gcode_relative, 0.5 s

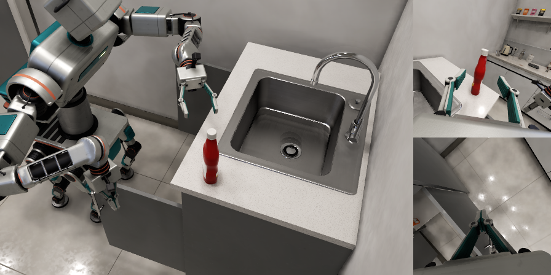R 562 -478 664, 16 -7 -98, -42 -91 0, 0. L 761 -176 925, 56 -81 -16, -82 -57 1, 88. Camera 1108 -1067 1848, -23 63 -74, 93 36 2

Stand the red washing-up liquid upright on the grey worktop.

M2
